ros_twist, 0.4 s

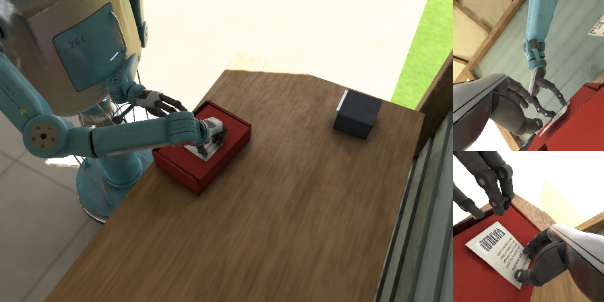R 530 9 875, 0 2 -100, 3 100 2, 34, tips 15 23 125, 21 72 125, 5 72 125. L 417 14 908, 85 19 -50, -51 3 -86, 34, tips 15 -23 124, 21 -71 125, 4 -71 125. Base. Camera 918 -448 1689, -34 47 -81, 81 58 0

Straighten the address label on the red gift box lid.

right_twist: {linear: {x: 0.000, y: 0.000, z: 0.000}, angular: {x: 0.00, y: 0.00, z: 0.00}}
right_gripper: {position: 0.037}
right_thumb: {thumb_x: 0.002, thumb_y: -0.003, thumb_z: -0.001}
right_index: {index_x: 0.000, index_y: 0.000, index_z: 0.000}
right_middle: {middle_x: -0.003, middle_y: 0.002, middle_z: -0.002}
left_twist: {linear: {x: -0.003, y: 0.069, z: 0.025}, angular: {x: 0.04, y: 0.15, z: -0.20}}
left_gripper: {position: 0.034}
left_thumb: {thumb_x: 0.000, thumb_y: 0.000, thumb_z: 0.000}
left_index: {index_x: 0.000, index_y: 0.000, index_z: 0.000}
left_middle: {middle_x: 0.000, middle_y: 0.000, middle_z: 0.000}
cmd_vel: {linear: {x: 0.000, y: 0.000}, angular: {z: 0.000}}
